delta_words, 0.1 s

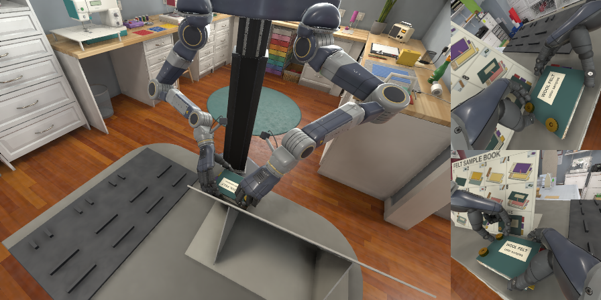R 37 571 447, 62 72 -31, -38 -7 -92, 96, tips 21 -9 124, 21 112 120, 1 102 124, -14 114 117, -28 111 98. L 113 556 367, -1 100 0, 88 0 47, 28, tips 16 -26 124, 24 -69 125, 6 -69 125, -10 -40 64, -22 -39 58. Base. Camera 597, 5 69 73, 100 -7 0

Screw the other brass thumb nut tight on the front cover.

R right 0 tipaway 0 close 10t497509502i500501499m501490501r501500501l500500500 L right 0 tipaway 0 open 7t499504500i500498500m501497500r500500502l501500501 B500500500
